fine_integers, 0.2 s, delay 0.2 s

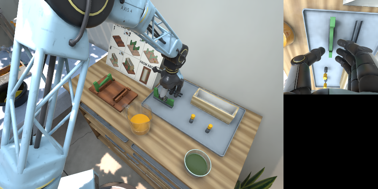R 477 -510 88, 0 0 -100, 59 -80 0, 34, tips 0 -30 175, 30 27 178, 0 28 178, -30 27 178. Base. Camera -10 -265 756, 62 -13 -78, -25 -97 -4
47702,-51039,8822,29835,9831,-49,3414,0,-2965,17549,3034,2741,17780,0,2779,17759,-3034,2684,17818,0,0,0

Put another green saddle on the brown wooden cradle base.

47692,-50954,6048,29824,9850,-42,2686,0,-2547,17496,3034,2423,17778,0,2510,17807,-3034,2290,17765,19,0,0
